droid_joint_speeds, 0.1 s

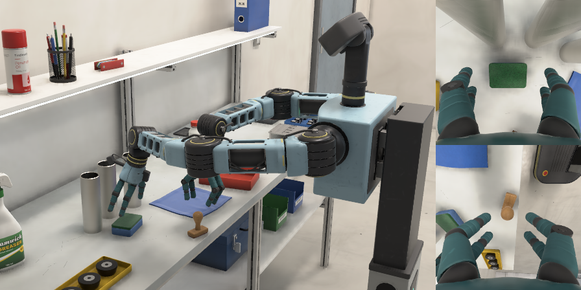R joints 87 1 -92 78 -93 76 77, 456 122 119, 5 20 -98, -100 0 -5, 55, tips 19 -35 131, 19 35 131, -19 36 131, -19 -36 131. L joints 84 25 -90 55 -104 73 -47, 669 207 95, 27 5 -96, 18 -98 0, 112, tips 19 66 131, 19 -66 131, -19 -66 131, -19 66 131. Torso joints 755. Camera -334 1536 839, 44 -84 -32, -89 -46 1

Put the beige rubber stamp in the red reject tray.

[-0.08, -0.01, -0.06, -0.06, -0.05, -0.08, -0.04, 0.51, 0.000, 0.000, 0.000, 0.000, 0.000, 0.000, 0.000, 0.000, 0.000, 0.000, 0.000, 0.000, -0.10, -0.04, -0.03, -0.08, -0.03, -0.11, -0.01, 0.00, 0.000, 0.000, 0.000, 0.000, 0.000, 0.000, 0.000, 0.000, 0.000, 0.000, 0.000, 0.000, 0.000]
